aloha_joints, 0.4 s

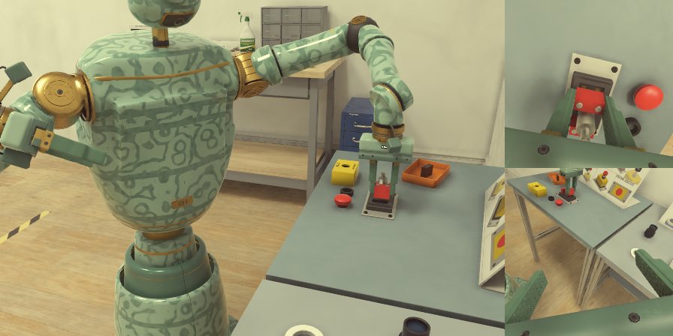R joints 44 58 6 114 -96 105 -87, 452 -266 1099, 24 85 -47, 94 -7 35, 110. L joints -41 126 40 104 -97 81 -39, 502 346 907, 0 1 -100, -80 -60 -1, 33. Torso joints 237. Base. Camera 1137 -410 1345, -78 50 -38, 54 84 -2
[-0.712, 2.194, 0.699, 1.811, -1.689, 1.411, -0.680, 0.30, 0.773, 1.006, 0.102, 1.998, -1.672, 1.828, -1.512, 1.00, 0.237, 0.000, 0.000, 0.000]

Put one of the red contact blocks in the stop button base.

[-0.724, 2.196, 0.702, 1.811, -1.687, 1.399, -0.672, 0.18, 0.773, 1.006, 0.102, 1.998, -1.672, 1.828, -1.512, 1.00, 0.237, 0.000, 0.000, 0.000]
